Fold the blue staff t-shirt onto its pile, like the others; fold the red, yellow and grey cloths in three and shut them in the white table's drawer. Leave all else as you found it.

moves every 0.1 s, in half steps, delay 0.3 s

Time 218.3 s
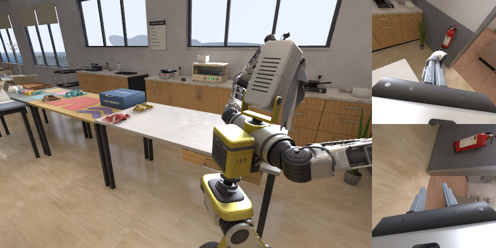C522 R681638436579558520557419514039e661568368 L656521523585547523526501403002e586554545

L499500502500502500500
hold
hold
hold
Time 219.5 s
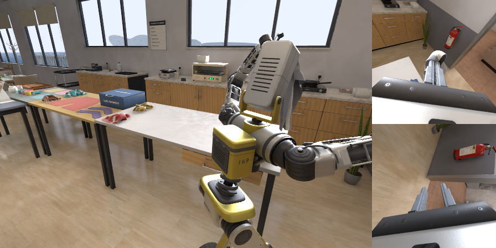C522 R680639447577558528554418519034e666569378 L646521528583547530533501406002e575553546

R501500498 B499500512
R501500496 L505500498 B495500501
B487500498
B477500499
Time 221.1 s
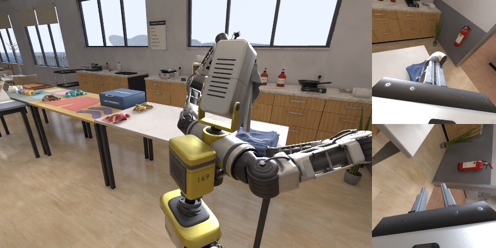C522 R627639438572558538551418526034e623569367 L583521513578547541546500411002e510553521

B443500501
B448500500
B454500500
B462500500
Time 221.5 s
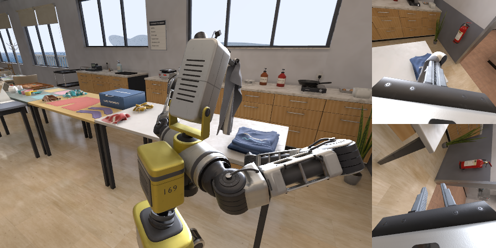C522 R601639424572558538551418527034e598569354 L557521500578547541546500411002e484553508

B470500500
B478500500
B486500500
B495500501
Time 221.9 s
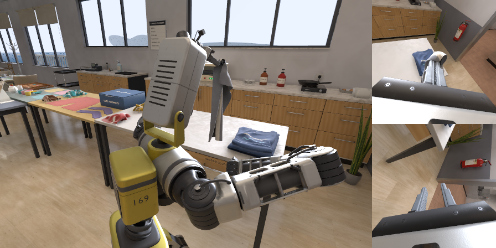C522 R583639414572557538551418527034e579569344 L538520490578547541546500411002e465553498

B500500508
B501500521
R499500502 B500500535
L496498501 B499500547
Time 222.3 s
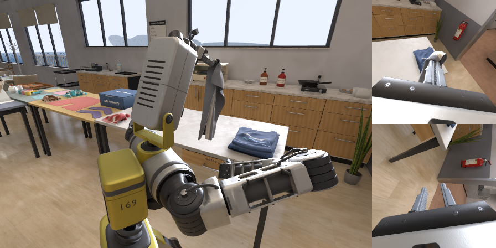C522 R577639411572557538551418527034e573569341 L532521487578547541546500411002e459553495

L497500501498498499500 B499500557
R499500502 L497500501 B500500565
B500500570
B500500572
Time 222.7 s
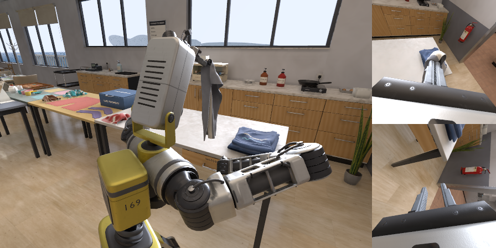C522 R573639423568558545548418532034e576569352 L521521493574547549555501416002e448553494

B500500571
B500500567
B500500561
B500500552
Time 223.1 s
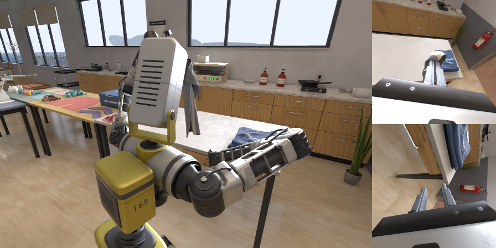C522 R560639445557558559540418541034e578569377 L494521503561547563572500431002e423553487

B500500542
R501500498 B500500529
L502500501 B500500515
R503500499 L504500499502500501500
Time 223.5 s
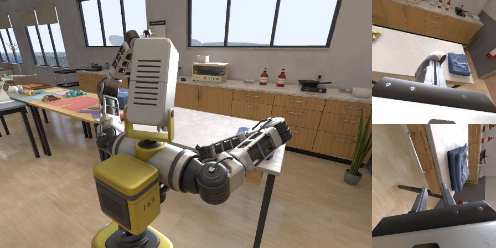C522 R545639462545558568532418548034e576569398 L470521506548547574584500445002e402553477

R503500499
hold
hold
hold
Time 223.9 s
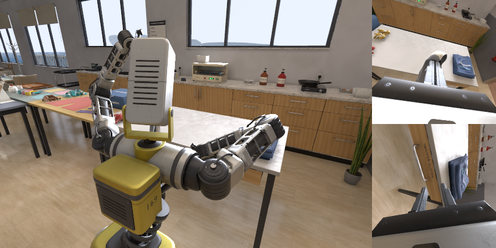C522 R540639466541558571529418550034e575569404 L462521506544547577587500450002e397553474

hold
hold
hold
hold
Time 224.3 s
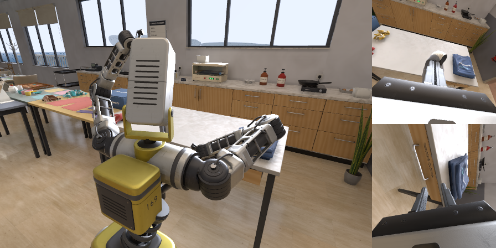C522 R541639466541558571529418550034e575569404 L463521506544547577587500450002e397553474

hold
hold
hold
hold
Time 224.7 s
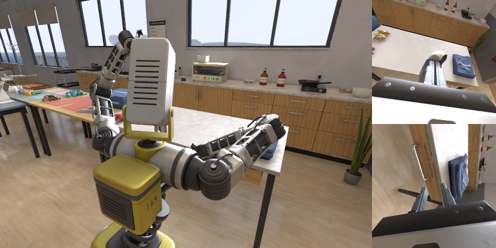C522 R541639466541558571529418550034e575569404 L463521506544547577587500450002e397553474

hold
hold
hold
hold
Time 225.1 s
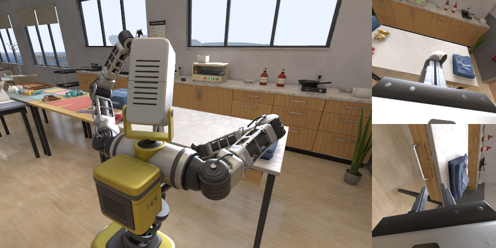C522 R541639466541558571529418550034e575569404 L463521506544547577587500450002e397553474

hold
hold
hold
hold
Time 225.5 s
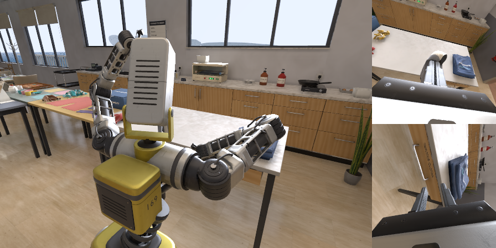C522 R541639466541558571529418550034e575569404 L463521506544547577587500450002e397553474

hold
hold
hold
hold
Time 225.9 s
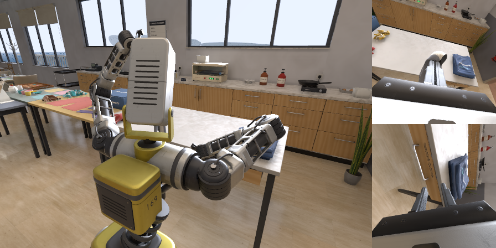C522 R541639466541558571529418550034e575569404 L463521506544547577587500450002e397553474

hold
hold
hold
hold
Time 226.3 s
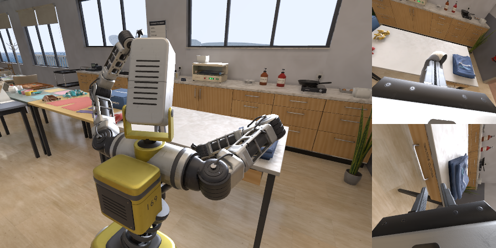C522 R541639466541558571529418550034e575569404 L463521506544547577587500450002e397553474

hold
hold
hold
hold
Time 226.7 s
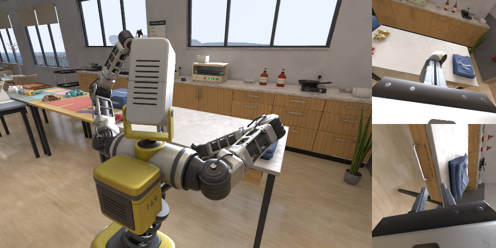C522 R541639466541558571529418550034e575569404 L463521506544547577587500450002e397553474

hold
hold
hold
R502512507
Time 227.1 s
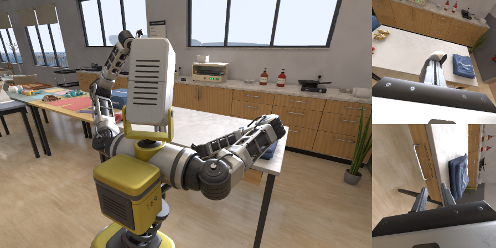C522 R541639466541558571529418550034e575569404 L463521506544547577587500450002e397553474

R505524517
R506536525
R506542530
R506546530
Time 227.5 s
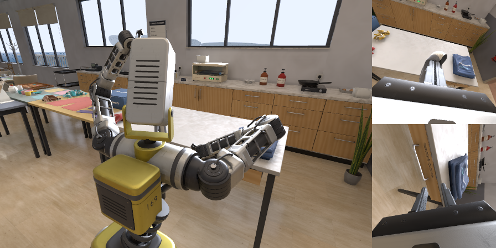C522 R541640466541558571529418550034e575570404 L463521506544547577587500450002e397553474

R508546531
R508546532
R506546532e484528520
R506546532
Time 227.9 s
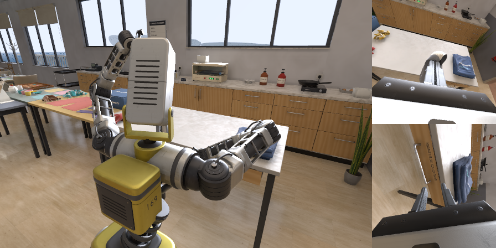C522 R542649473541558571529418550034e574577408 L463521506544547577587500450002e397553474

R508546532
R508548531
R508546532500500500503
R508546532
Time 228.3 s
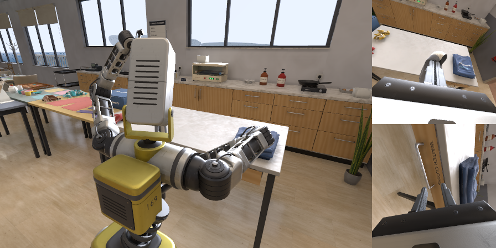C522 R544659480541558571529418550034e571583412 L463521506544547577587500450002e397553474

R506546530500500500496
R507542528
R506536525
R504528518
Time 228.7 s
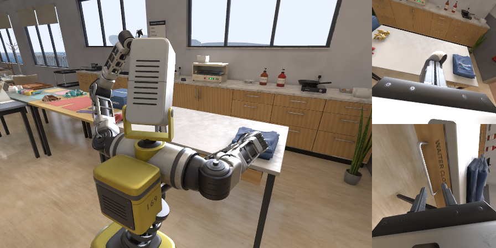C522 R546670487541558571529418550037e567592415 L463521506544547577587500450002e397553474

R502520513
hold
R499502502
hold
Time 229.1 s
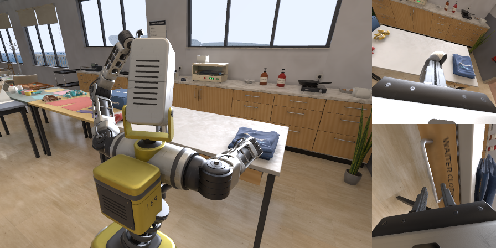C522 R547678493541558571529418550033e564599417 L463521506544547577587500450002e397553474

R500500500
R502502501e497496503
R504506506
R506510513
R510518519
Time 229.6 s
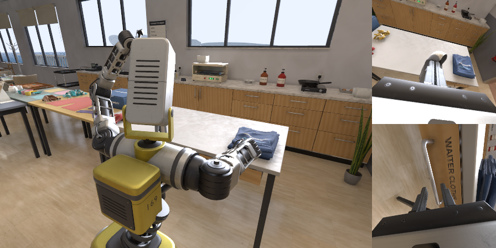C522 R547680494541558571529418550033e563600418 L463521506544547577587500450002e397553474

R513520524
R513520524
R512518521
R509514516
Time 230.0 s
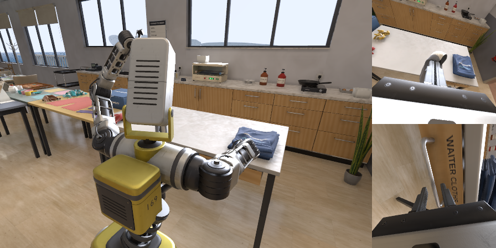C522 R549682496541558571529418550033e562601419 L463521506544547577587500450002e397553474

R507510509
R504504506
hold
hold
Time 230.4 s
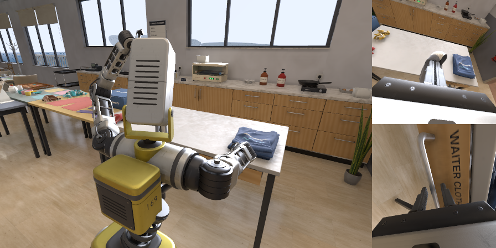C522 R551686501541558571529418550033e559605419 L463521506544547577587500450002e397553474

hold
hold
R500500500500500500495
hold
R500500500500500500495
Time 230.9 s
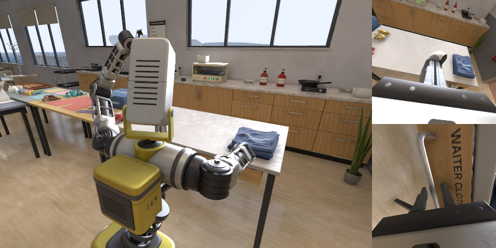C522 R552687502541558571529418550033e559605419 L463521506544547577587500450002e397553474

hold
R500500500500500500495
hold
R500500500500500500495
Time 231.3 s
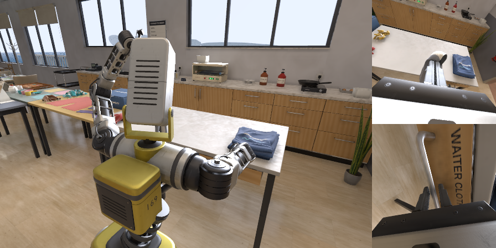C522 R552687502541558571529418550023e559605419 L463521506544547577587500450002e397553474

hold
R500500500500500500496
hold
hold
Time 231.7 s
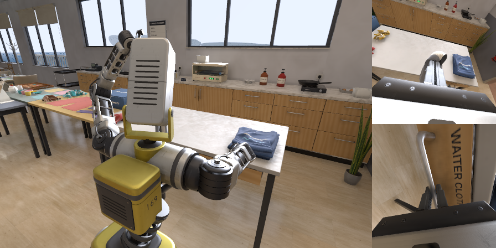C522 R552687502541558571529418550013e559605419 L463521506544547577587500450002e397553474

hold
R498500495500500500497
R494500492500500500505
R492500487
R491500484
R491500484
R492500487
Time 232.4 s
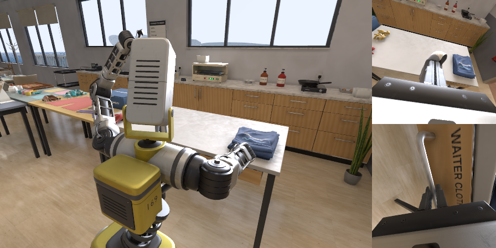C522 R552687502541558571529418550012e559605419 L463521506544547577587500450002e397553474

R493500489
hold
hold
R498500495
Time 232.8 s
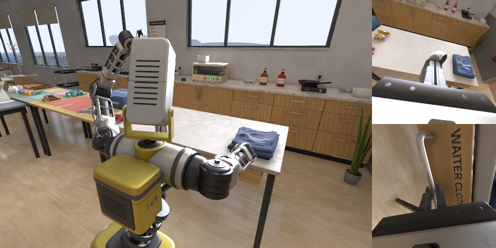C522 R551687499541557571529418550012e560605419 L463521506544547577587500450002e397553474

R496500492
R493500485
R485500476
R480500466e504492499
R475500457e501488503
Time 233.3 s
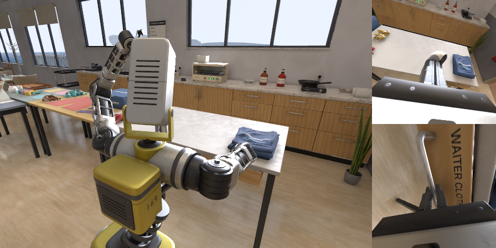C522 R550687499541557571529418550012e560605419 L463521506544547577587500450002e397553474

R474500453e499488504
R474500453e493486508
R474500453e493486508
R474500453e494490506
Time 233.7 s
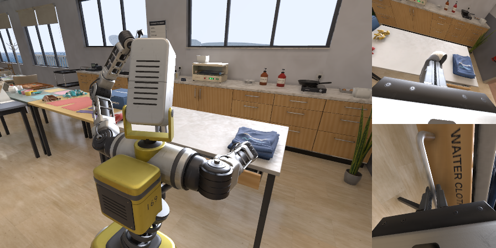C522 R546687492541557571529418549012e561604419 L463521506544547577587500450002e397553474

R474500453e491492507
R476500453e491492507
R476500453e492498506
R474500453e489498507
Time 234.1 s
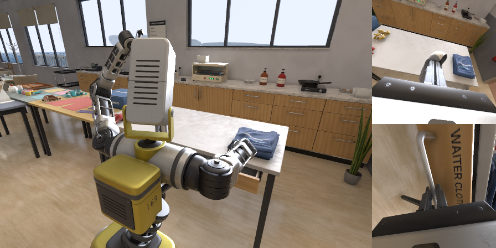C522 R541687482541557571529418549012e560601420 L463521506544547577587500450002e397553474

R474500453e489498507
R474500453e490504505
R474500453e490506505
R475500451e487506506
